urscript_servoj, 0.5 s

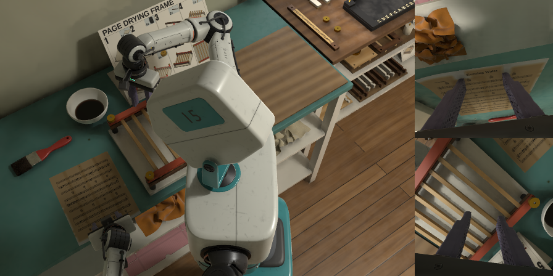R joints 108 86 -87 125 -77 106 -26, 320 -375 212, 0 0 -100, 92 -39 0, 46. L joints 69 30 -98 115 40 -48 -139, 428 -55 18, 34 -55 -76, 85 53 0, 66. Torso joints 343. Base. Camera 59 545 1438, 4 -55 -84, -100 -4 -2
servoj([1.8820, 1.4937, -1.5126, 2.1789, -1.3374, 1.8549, -0.4555]) # right
rq_move(164) # right
servoj([1.2108, 0.5316, -1.7082, 2.0089, 0.7012, -0.8395, -2.4183]) # left
rq_move(124) # left
set_torso([0.343])
set_base([0.000, 0.000, 0.0000])

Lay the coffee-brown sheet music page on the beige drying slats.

servoj([1.8806, 1.4915, -1.5132, 2.1755, -1.3365, 1.8558, -0.4561]) # right
servoj([1.2428, 0.4993, -1.6970, 1.9911, 0.7492, -0.8609, -2.4232]) # left
set_base([0.000, 0.000, 0.0002])
